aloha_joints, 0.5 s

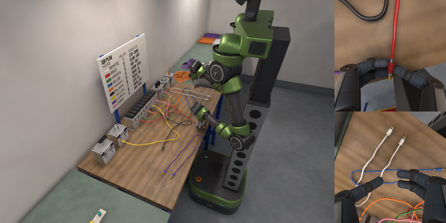R joints -5 -10 136 -40 -106 -142, 360 -277 127, -15 -10 -98, -58 82 1, 26, tips 0 -22 129, 12 21 130, -12 21 130. L joints -30 -35 130 42 -90 98, 187 69 0, -2 -3 -100, -40 -91 3, 10, tips 0 15 129, 12 -12 130, -12 -12 130. Torso joints 633. Base. Camera -22 1097 969, 34 -71 -62, -91 -41 -3
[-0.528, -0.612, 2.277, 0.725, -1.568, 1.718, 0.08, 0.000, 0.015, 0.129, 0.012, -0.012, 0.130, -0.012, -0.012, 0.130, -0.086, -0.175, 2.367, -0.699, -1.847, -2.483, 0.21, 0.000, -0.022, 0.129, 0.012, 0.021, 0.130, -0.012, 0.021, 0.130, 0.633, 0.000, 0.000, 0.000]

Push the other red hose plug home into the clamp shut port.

[-0.387, -0.576, 2.484, 0.755, -1.872, 1.643, 0.00, 0.000, 0.001, 0.121, 0.012, -0.002, 0.124, -0.012, -0.002, 0.124, -0.086, -0.175, 2.367, -0.699, -1.847, -2.484, 0.21, 0.000, -0.023, 0.129, 0.012, 0.021, 0.130, -0.012, 0.021, 0.130, 0.633, 0.000, 0.000, 0.000]
